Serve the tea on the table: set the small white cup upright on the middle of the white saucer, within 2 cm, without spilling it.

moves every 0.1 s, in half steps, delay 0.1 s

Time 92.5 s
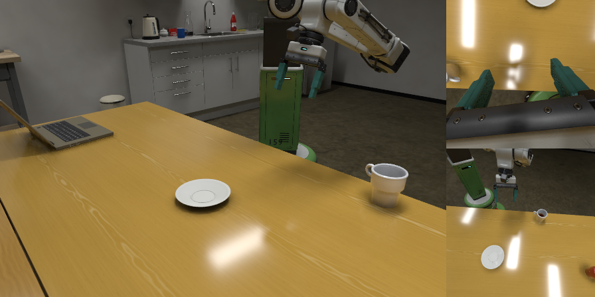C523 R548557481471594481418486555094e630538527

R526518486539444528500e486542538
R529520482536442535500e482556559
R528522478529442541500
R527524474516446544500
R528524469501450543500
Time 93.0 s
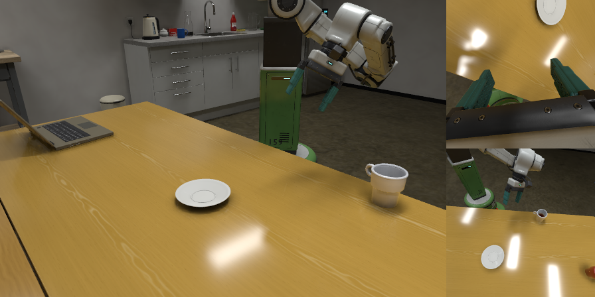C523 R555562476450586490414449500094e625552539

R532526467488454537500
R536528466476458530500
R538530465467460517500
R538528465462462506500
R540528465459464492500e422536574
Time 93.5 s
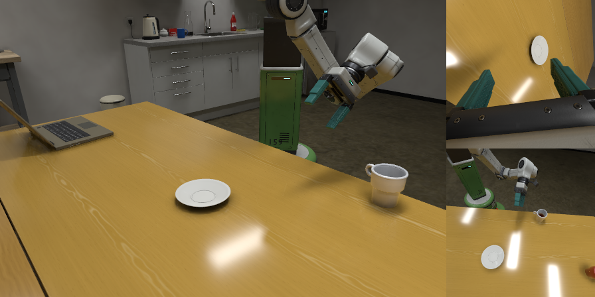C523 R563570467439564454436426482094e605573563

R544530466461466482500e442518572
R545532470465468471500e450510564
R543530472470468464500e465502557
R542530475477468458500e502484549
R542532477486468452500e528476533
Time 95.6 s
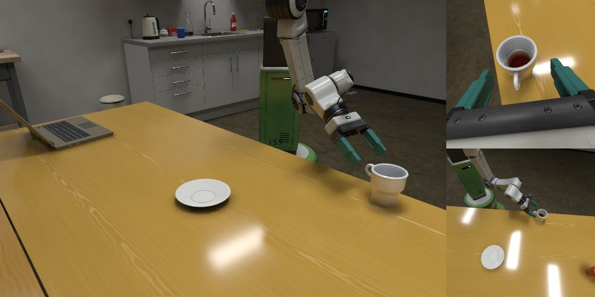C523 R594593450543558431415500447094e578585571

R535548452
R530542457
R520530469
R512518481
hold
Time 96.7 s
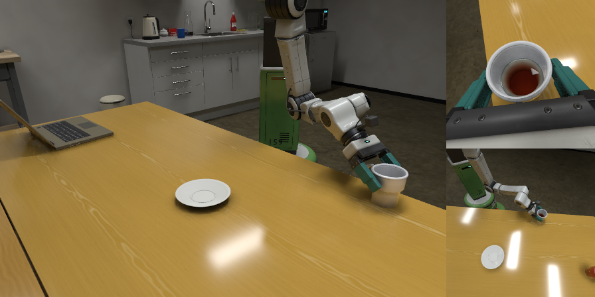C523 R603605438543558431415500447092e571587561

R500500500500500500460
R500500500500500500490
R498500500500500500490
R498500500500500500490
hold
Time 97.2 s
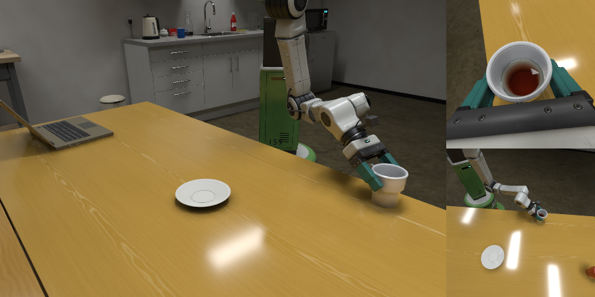C523 R603605438543557431415500447082e571587561

R500500500
hold
hold
hold
R498490500
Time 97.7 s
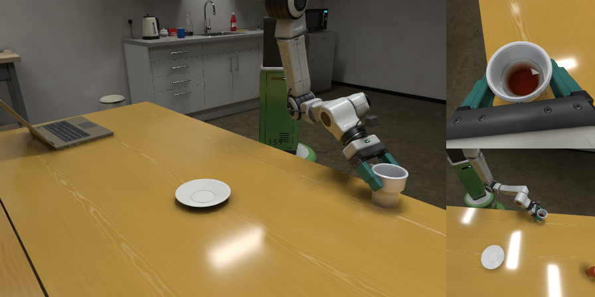C523 R603605438543558431415500447082e571587561

R494476499
R478458501500504500500
R458446503500508498500
R429446505500512498500
R407454506500516500500
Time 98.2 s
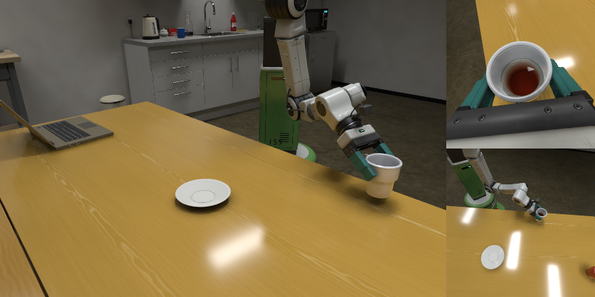C523 R596596438541558429413500450082e571587561

R393468507500520500500
R387478508500520500500
R385484508500520500500
R385488508498520500500
R385492508500522500500
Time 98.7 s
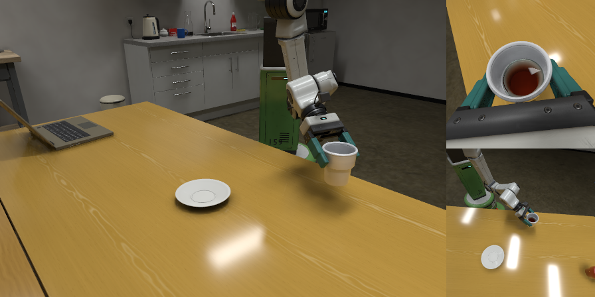C523 R568590440528558423406500466082e572587561

R385494508500522500500
R383496509500522500500
R383498509500520500500
R385498508500520502500
R385500508500520502500
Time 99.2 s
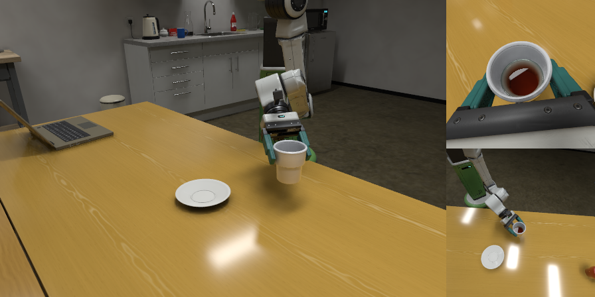C523 R537589443513558419401501484082e569588558

R386502510500522500500
R384504511500522500500
R386506510498522500500
R386508510498520500500
R388510512500520500500
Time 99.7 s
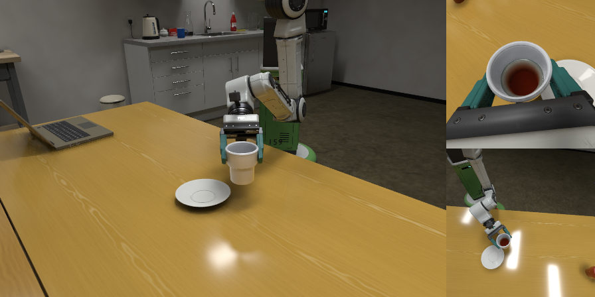C523 R507591445497557418400500504082e560589554

R396512510500520500500
R414518508500516500500
R434520506500512500500
R458520505500508502500
R480516504
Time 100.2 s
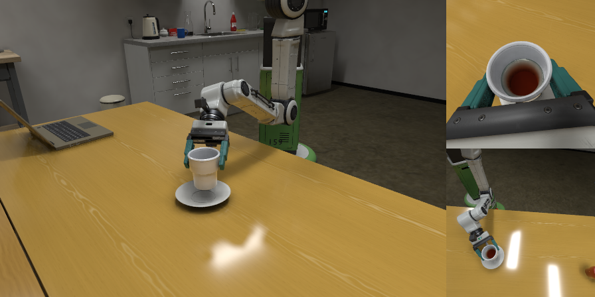C523 R484595448486558420402500518082e551589550

R495508503500502500500
hold
R500498500
hold
hold
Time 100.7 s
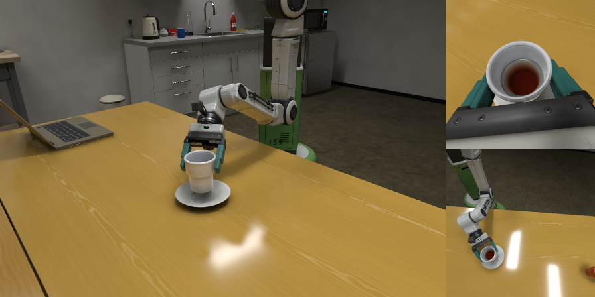C523 R482597448485558420402500519082e551589550

R501506496
R502516491
R504522491
R503524495
R500520498
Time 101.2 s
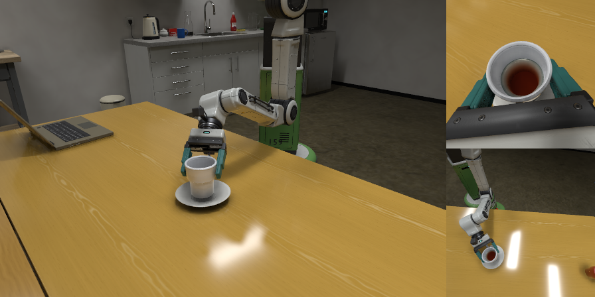C523 R483601446485558420402500519082e551589550

R500512500
R500504502
hold
hold
R500502500500500500514
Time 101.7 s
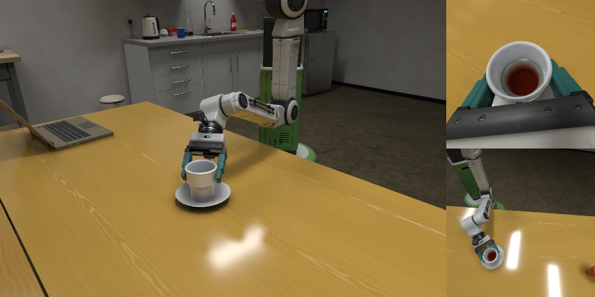C523 R483603446484557420402500519082e552589550

hold
hold
hold
R501498504
R503490514
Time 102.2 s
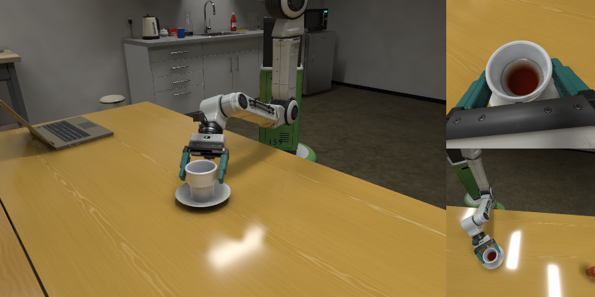C523 R483604446484557420402500519094e552589550

R506480529
R509460551
R512442567
R513428571e530500506
R512424565e518500500
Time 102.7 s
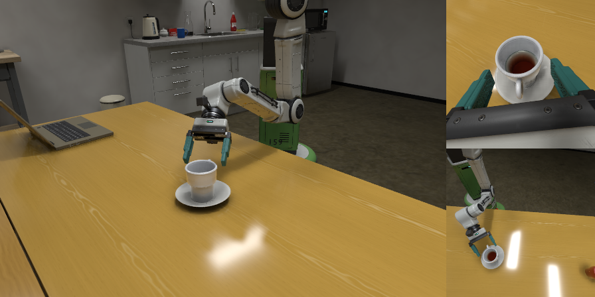C523 R485594458484557420402500519094e557589553

R506438548
R506458529
R503480512
R501492504
hold
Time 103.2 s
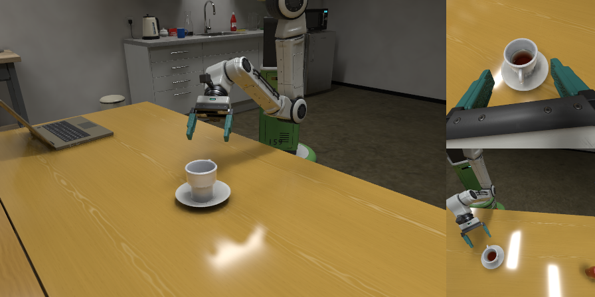C523 R487583467484557420402500519094e560589553

hold
hold
hold
hold
hold
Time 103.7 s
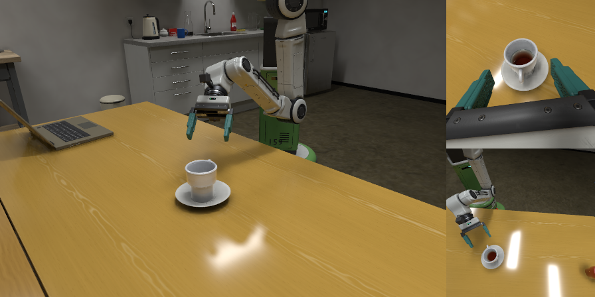C523 R487582467484557420402500519094e559589553

hold
hold
hold
hold
hold
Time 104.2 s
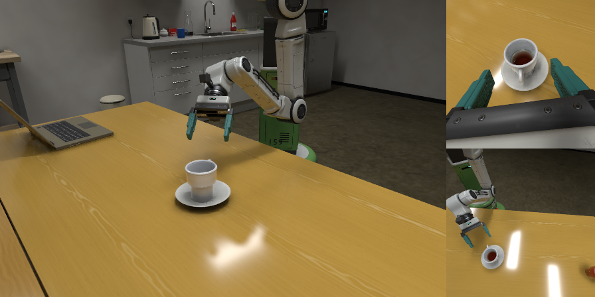C523 R487582467484557420402500519094e559589553

done
